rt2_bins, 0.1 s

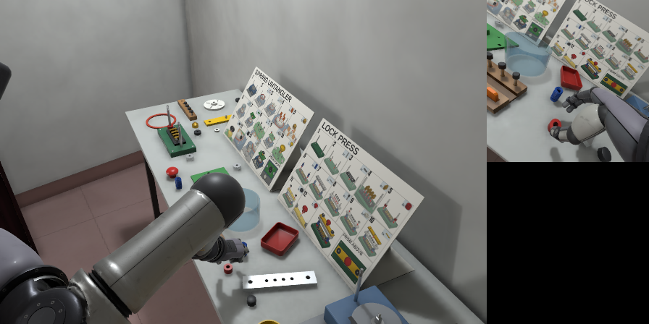R 548 -39 50, 17 30 -94, 87 -50 0, 38, tips 13 14 105, 20 65 106, 5 65 105, -8 34 55. Base. Camera -46 -541 887, 66 49 -57, 59 -81 -2

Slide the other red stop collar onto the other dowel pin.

0 127 128 122 128 128 128 135 128 128 128 128 128 128 128 128 128 128 128 128 128 128 128
